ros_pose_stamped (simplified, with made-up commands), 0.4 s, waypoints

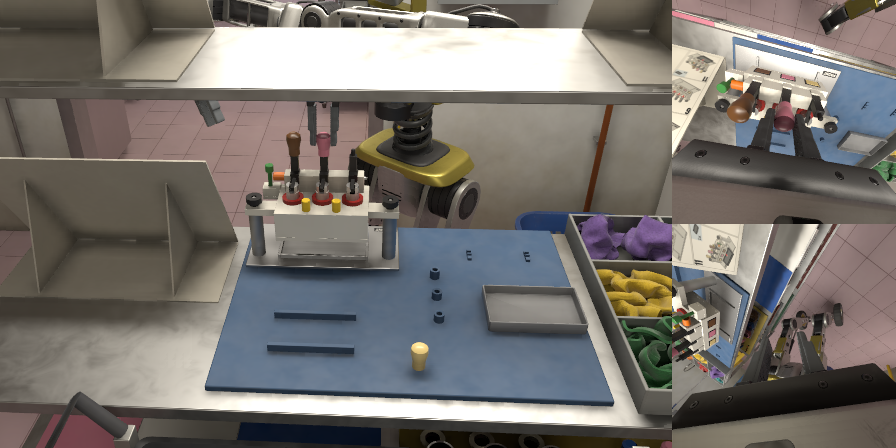R 363 -242 1055, -2 47 -88, -13 -88 -46, 36. L 373 96 1115, 13 9 -99, -62 78 -1, 26. Base. Camera 1169 859 1637, -62 -57 -54, -67 74 -2
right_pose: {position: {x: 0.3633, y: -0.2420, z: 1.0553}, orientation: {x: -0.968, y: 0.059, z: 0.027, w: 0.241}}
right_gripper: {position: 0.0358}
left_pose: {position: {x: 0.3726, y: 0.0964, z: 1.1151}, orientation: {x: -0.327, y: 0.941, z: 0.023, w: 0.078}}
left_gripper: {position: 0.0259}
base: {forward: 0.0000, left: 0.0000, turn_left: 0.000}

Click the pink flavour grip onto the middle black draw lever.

right_pose: {position: {x: 0.3635, y: -0.2419, z: 1.0552}, orientation: {x: -0.968, y: 0.059, z: 0.027, w: 0.241}}
left_pose: {position: {x: 0.3726, y: 0.0966, z: 1.1188}, orientation: {x: -0.327, y: 0.942, z: 0.024, w: 0.077}}
left_gripper: {position: 0.0000}
